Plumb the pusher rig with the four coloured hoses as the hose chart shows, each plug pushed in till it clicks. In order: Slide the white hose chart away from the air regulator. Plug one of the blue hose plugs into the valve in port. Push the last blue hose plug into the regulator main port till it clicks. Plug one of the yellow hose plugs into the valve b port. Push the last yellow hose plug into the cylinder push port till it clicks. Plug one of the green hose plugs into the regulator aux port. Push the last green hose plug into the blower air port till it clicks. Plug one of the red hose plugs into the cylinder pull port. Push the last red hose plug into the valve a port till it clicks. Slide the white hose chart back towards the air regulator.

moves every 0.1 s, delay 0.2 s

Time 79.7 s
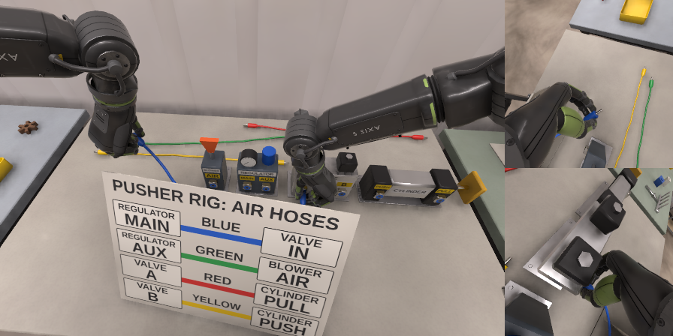C553 R534638331469595499595531494014t514532625i524561626m505561626r490543556l478542551e582542310 L440594340513585551566455560010t514464624i524440625m506440625r490457556l478458551e397520287

R500501489t501498500i500501500m501501500r500498506l500499503
R500501490r500499504l501498506
R500500493
Rr500501504
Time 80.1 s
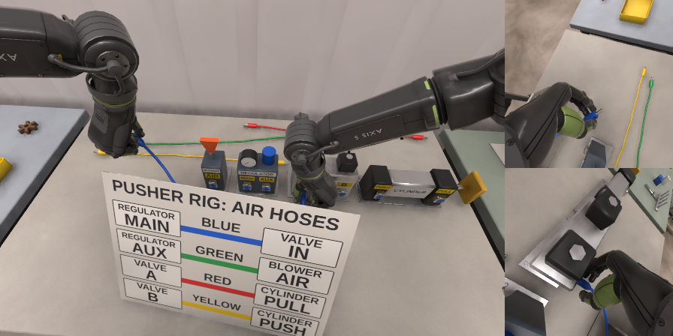C553 R533639327469595500595531494022t514528625i524566626m506565626r490540560l478540554e582542310 L440593340513585551566455560010t514464624i524440625m506440625r490457556l478458551e397520287

Rl500500502
Rt500506500i500495500m500494500r500500504
hold
Rt500506500i500495500m500494500
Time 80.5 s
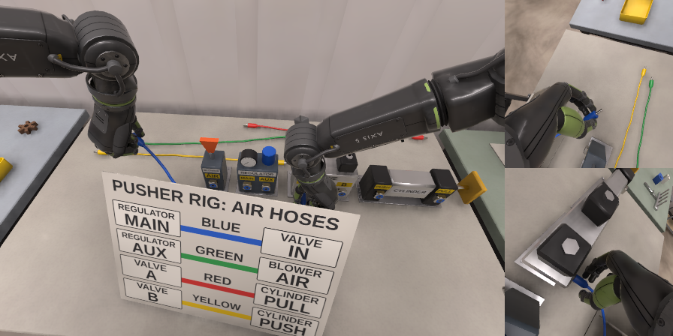C553 R533639326469595499595531494021t515529625i524565625m506565626r490541564l478539559e582542310 L440593340513585551566455560010t514464624i524440625m506440625r490457556l478458551e397520287

Rt500505500i500495500m500494500
Rt500500499m500494500
Ri500499499m500494499
Rt501507498i499495498m500497498
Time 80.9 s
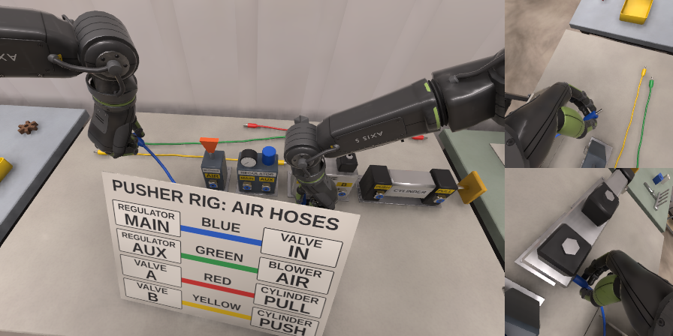C553 R533639326469595499595531494009t515534625i524560626m506556626r490540566l478539559e583542310 L440593340513585551566455560010t514464624i524440625m506440625r490457556l478458551e397520287

Rt502519495i498491497m500494496r500500498l501500499
Rt503529490i498486495m499490494r500500497l501500497
Rt504530487i497485494m499488493
Rt504529487r500500497 Lt503473489i497513496
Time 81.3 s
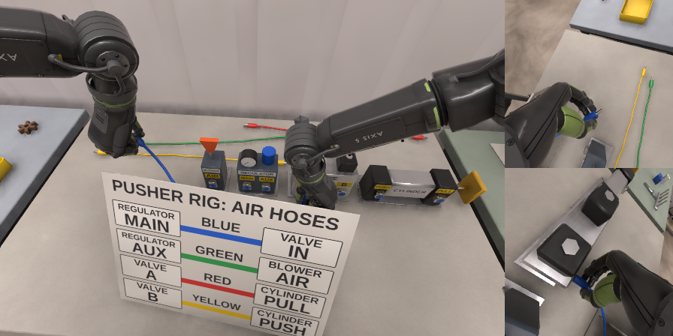C553 R533639326469595499595531494006t515535624i524559626m506554625r490540565l479539559e582542310 L440593340513585551566455560010t514464624i524440625m506440625r490457556l478458551e397520287

R501499503i497484494r500500497l501501498
R501498506l501501498
R501497509r500500497l500501498
R501497511
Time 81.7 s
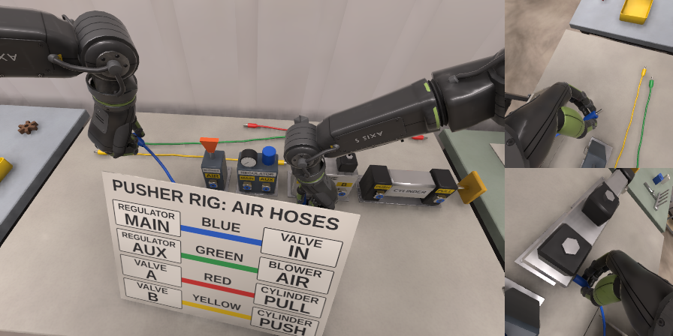C553 R533639327469595499595531494005t514536624i524559626m507554625r490540562l479540555e582542310 L440593340513585551566455560010t514464624i523440626m506440625r490457556l478458551e397520287

R501497513t504529487r500501497l500500498
R500497515
R500497515r500501498l500501498
R501497514
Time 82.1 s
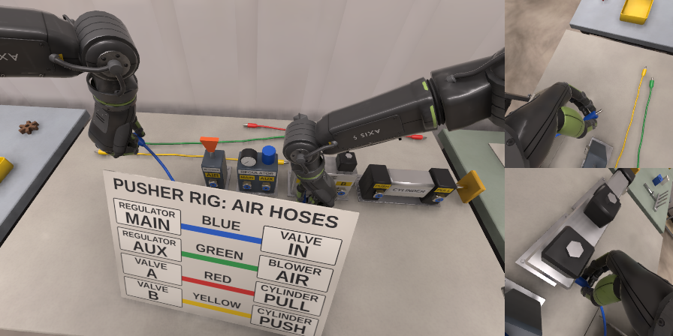C553 R533639329469595498595531494005t514536624i525559626m507554625r490541559l479540553e582542311 L440593341513585551566455560010t514464624i523440626m506440625r490457556l478458551e397520289

Rr499501498
hold
hold
R500497512r500501499l500500499
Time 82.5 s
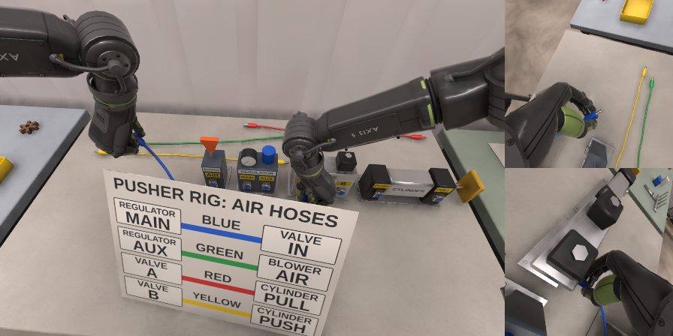C553 R533639330469595497595531494005t513536624i525559626m506554625r490542556l478541552e582543312 L440593341513585551566454560010t514464624i523440626m506440625r490457556l478458551e397520289

R500497510t504520492i497489496m499494496r500500501l500500501
R500498507t503504498i499500498m500505499r500499503l500499503
R501498503t502492500i500507499m500512500r500498508l500499505
R501498500t503490501i500507500m501512501r500499505
